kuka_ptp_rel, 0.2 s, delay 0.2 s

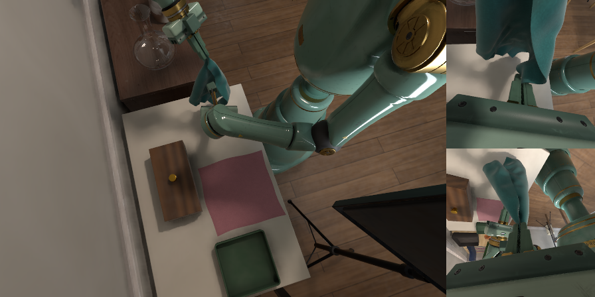R joints 80 2 -98 54 -86 96 -125, 424 56 1139, -48 35 -80, -61 -79 1, 3. L joints 6 11 -5 96 84 -116 -39, 374 157 982, 2 -57 -82, -100 -4 1, 2. Torso joints 552. Base. Camera 351 517 1738, 1 -28 -96, -100 -4 0

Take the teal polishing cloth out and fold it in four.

R: PTP_REL {A1 -0.38, A2 1.78, A3 0.60, A4 3.22, A5 -1.25, A6 -4.16, A7 7.30}
R: GRIP(4.9)
L: PTP_REL {A1 -1.45, A2 0.94, A3 0.13, A4 5.42, A5 -3.25, A6 -0.30, A7 4.03}
L: GRIP(0.5)
